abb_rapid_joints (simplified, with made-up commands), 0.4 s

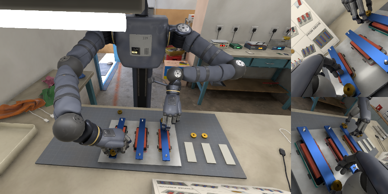R joints 78 11 -80 39 115 -87 -95, 606 -58 63, -1 1 -100, -50 87 1, 43, tips 14 16 125, 24 75 126, 6 74 125, -10 40 66, -21 39 60. L joints 62 51 -81 130 32 -80 74, 463 142 64, 3 0 -100, -99 11 -3, 44, tips 12 -15 124, 23 -74 125, 6 -74 125, -10 -40 66, -22 -39 59. Torso joints 655. Base. Camera 899 58 533, -80 -2 -60, -4 100 2
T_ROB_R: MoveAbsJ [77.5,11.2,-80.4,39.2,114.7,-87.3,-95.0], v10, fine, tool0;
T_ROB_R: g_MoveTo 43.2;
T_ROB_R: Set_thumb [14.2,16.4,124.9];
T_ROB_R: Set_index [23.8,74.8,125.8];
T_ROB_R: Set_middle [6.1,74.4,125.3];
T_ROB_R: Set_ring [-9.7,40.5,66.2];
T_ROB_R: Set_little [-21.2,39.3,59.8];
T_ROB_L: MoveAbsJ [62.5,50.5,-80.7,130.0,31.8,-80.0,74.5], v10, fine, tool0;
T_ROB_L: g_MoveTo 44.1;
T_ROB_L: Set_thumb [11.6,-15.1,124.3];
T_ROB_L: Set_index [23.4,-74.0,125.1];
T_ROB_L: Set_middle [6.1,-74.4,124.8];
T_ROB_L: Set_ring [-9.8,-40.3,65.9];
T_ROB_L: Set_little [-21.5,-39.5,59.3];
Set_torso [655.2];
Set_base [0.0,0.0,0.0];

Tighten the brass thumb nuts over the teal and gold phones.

T_ROB_R: MoveAbsJ [77.4,13.3,-82.2,46.5,116.7,-84.2,-90.9], v80, fine, tool0;
T_ROB_R: g_MoveTo 31.7;
T_ROB_R: Set_thumb [15.9,21.9,123.9];
T_ROB_R: Set_index [23.8,75.3,125.8];
T_ROB_R: Set_middle [6.1,75.1,125.2];
T_ROB_R: Set_ring [-9.7,40.5,66.3];
T_ROB_R: Set_little [-21.0,39.3,59.8];
T_ROB_L: MoveAbsJ [64.3,48.2,-81.4,126.2,32.8,-78.7,73.9], v60, fine, tool0;
T_ROB_L: g_MoveTo 32.3;
T_ROB_L: Set_thumb [17.0,-26.8,123.3];
T_ROB_L: Set_ring [-9.9,-40.1,65.3];
T_ROB_L: Set_little [-21.3,-39.3,58.8];
Set_base [0.2,0.0,-0.1];
